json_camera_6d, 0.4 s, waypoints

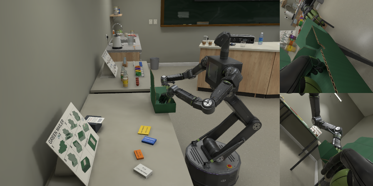R 261 11 2100, -9 94 -32, 13 -31 -94, 10, tips 15 34 124, 21 59 126, 4 59 126, -13 60 122, -27 62 110. L 205 108 1830, -31 88 36, 7 41 -91, 89, tips 12 7 124, 20 -98 125, 4 -97 125, -13 -99 122, -27 -97 106. Base. Camera 1610, -1 -93 -38
{"right": {"position": [0.261, 0.011, 2.100], "rotation": [0.987, 0.130, 0.091, 0.128, -0.311, -0.942], "gripper": 0.010, "thumb": [0.015, 0.034, 0.124], "index": [0.021, 0.059, 0.126], "middle": [0.004, 0.059, 0.126], "ring": [-0.013, 0.060, 0.122], "little": [-0.027, 0.062, 0.110]}, "left": {"position": [0.205, 0.108, 1.830], "rotation": [0.947, 0.260, 0.190, 0.072, 0.405, -0.911], "gripper": 0.089, "thumb": [0.012, 0.007, 0.124], "index": [0.020, -0.098, 0.125], "middle": [0.004, -0.097, 0.125], "ring": [-0.013, -0.099, 0.122], "little": [-0.027, -0.097, 0.106]}, "base": [0.000, 0.000, 0.000]}

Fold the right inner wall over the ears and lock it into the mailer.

{"right": {"position": [0.231, -0.025, 2.068], "rotation": [0.970, 0.038, 0.238, 0.240, -0.077, -0.968], "gripper": 0.010, "thumb": [0.015, 0.034, 0.124], "index": [0.021, 0.059, 0.125], "middle": [0.004, 0.058, 0.125], "ring": [-0.012, 0.060, 0.122], "little": [-0.027, 0.062, 0.109]}, "left": {"position": [0.205, 0.121, 1.833], "rotation": [0.951, 0.251, 0.183, 0.070, 0.402, -0.913], "gripper": 0.074, "thumb": [0.015, -0.004, 0.126], "index": [0.020, -0.094, 0.127], "middle": [0.004, -0.096, 0.126], "ring": [-0.013, -0.099, 0.122], "little": [-0.028, -0.099, 0.105]}, "base": [0.000, 0.000, 0.000]}
